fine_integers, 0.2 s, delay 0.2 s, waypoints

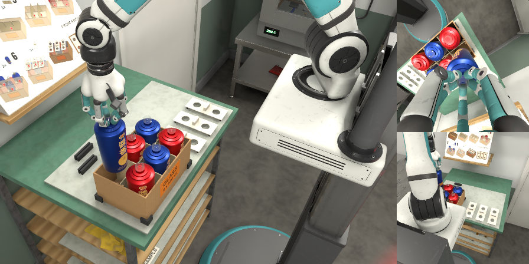R 522 277 342, 0 0 -100, 100 0 0, 18, tips 0 -17 146, 16 -5 146, 10 14 146, -10 14 146, -16 -5 146. Base. Camera 42 810 967, 28 -67 -69, -89 -44 6
52238,27733,34219,22239,22181,-27,1768,0,-1675,14556,1608,-525,14574,981,1380,14613,-975,1374,14596,-1599,-502,14561,0,0,0

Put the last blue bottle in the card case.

52256,27703,33361,22260,22202,-26,2267,0,1025,12656,-2092,677,11177,-1406,-1924,11222,1419,-1823,11389,1996,695,11270,-2,75,-3
